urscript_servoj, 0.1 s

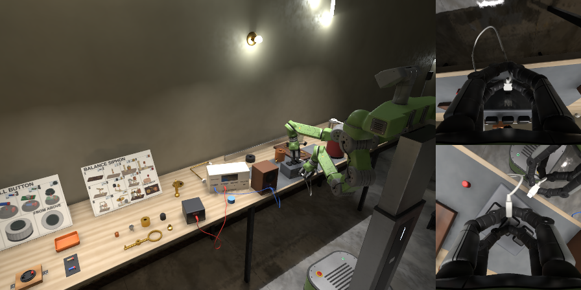R joints -27 48 27 16 128 135 32, 567 45 121, -21 -14 -97, -57 82 0, 3, tips 18 -8 146, 18 11 146, -18 5 145, -18 -5 145. L joints -24 -34 59 81 26 -106 -39, 453 67 47, 34 -1 -94, 10 99 2, 0, tips 19 3 147, 18 -5 147, -18 -14 146, -18 13 146. Torso joints 743. Base. Camera -595 1356 1085, 77 -44 -45, -50 -87 -1
servoj([-0.4767, 0.8420, 0.4785, 0.2878, 2.2294, 2.3597, 0.5531]) # right
rq_move(248) # right
set_thumb([0.018, -0.008, 0.146]) # right
set_index([0.018, 0.011, 0.146]) # right
set_middle([-0.018, 0.005, 0.145]) # right
set_ring([-0.018, -0.005, 0.145]) # right
servoj([-0.4223, -0.5995, 1.0355, 1.4193, 0.4554, -1.8507, -0.6853]) # left
rq_move(255) # left
set_thumb([0.019, 0.003, 0.147]) # left
set_index([0.018, -0.005, 0.147]) # left
set_middle([-0.018, -0.014, 0.146]) # left
set_ring([-0.018, 0.013, 0.146]) # left
set_torso([0.743])
set_base([0.000, 0.000, 0.0000])

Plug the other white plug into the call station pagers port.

servoj([-0.4786, 0.8419, 0.4338, 0.3149, 2.2550, 2.3239, 0.5803]) # right
rq_move(255) # right
set_thumb([0.018, 0.015, 0.134]) # right
set_index([0.018, -0.022, 0.127]) # right
set_middle([-0.018, -0.023, 0.127]) # right
set_ring([-0.018, 0.023, 0.127]) # right
servoj([-0.4186, -0.5845, 1.0346, 1.4056, 0.4590, -1.8522, -0.6879]) # left
set_thumb([0.019, -0.021, 0.132]) # left
set_index([0.018, 0.029, 0.124]) # left
set_middle([-0.018, 0.018, 0.128]) # left
set_ring([-0.018, -0.019, 0.128]) # left
